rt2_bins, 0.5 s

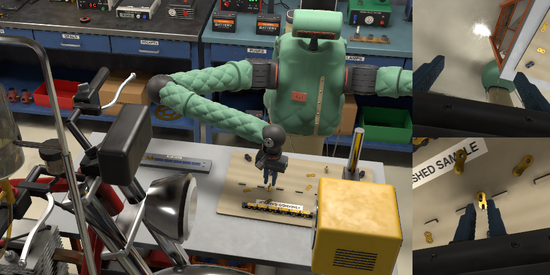R 694 -156 49, 1 0 -100, -28 -96 -1, 19. L 647 427 278, 0 0 -100, 0 -100 0, 110. Base. Camera 2142 -201 1342, -79 -11 -60, -12 99 -1

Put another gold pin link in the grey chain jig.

0 127 128 115 127 129 130 219 128 128 128 128 128 128 0 128 128 128
